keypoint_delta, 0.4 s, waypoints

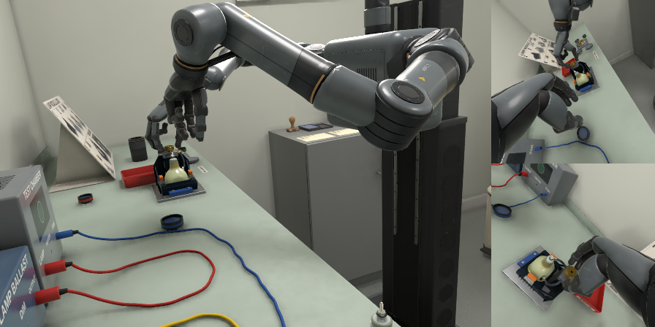R -232 201 1007, 1 100 1, -85 1 -52, 32, tips 17 22 123, 26 71 125, 6 71 125, -13 40 66. L -121 134 771, 0 100 0, 57 0 -82, 30, tips 17 -24 123, 26 -70 125, 6 -71 125, -13 -40 67. Base. Camera 322, -3 26 96, 99 10 0

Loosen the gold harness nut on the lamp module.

R499501501491499457512499538t500510500i499489500m500489500r500500500 L499500500503500496498500503t500500500i500500500m500500500r500500500 B500500500
